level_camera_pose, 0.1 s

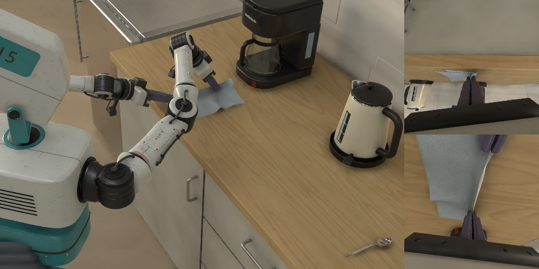R 79 1220 1721, 43 84 33, -51 -7 86, 2. L -66 1222 1640, 80 46 38, -50 17 85, 3. Camera 2126, 2 64 77, 100 -3 0
R520805680543584533449493586002 L484805660580546538450517585003

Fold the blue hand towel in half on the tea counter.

R520804680543584533449493586002 L484804660580546538449517585003
